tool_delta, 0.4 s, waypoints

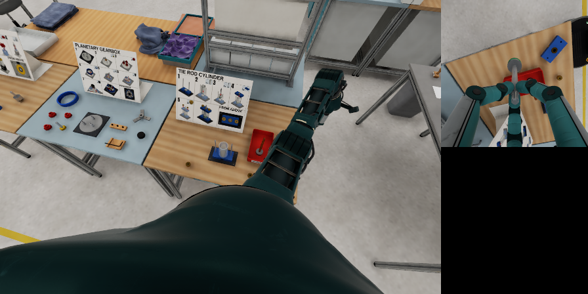R 385 610 481, 1 100 1, -89 1 -46, 5, tips 0 -10 152, 10 6 152, -10 6 152. Base. Camera 1720, 0 87 50, 100 0 0

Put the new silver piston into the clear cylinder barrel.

R495496503500501500520t500524484i469484475m532482472 B502500500
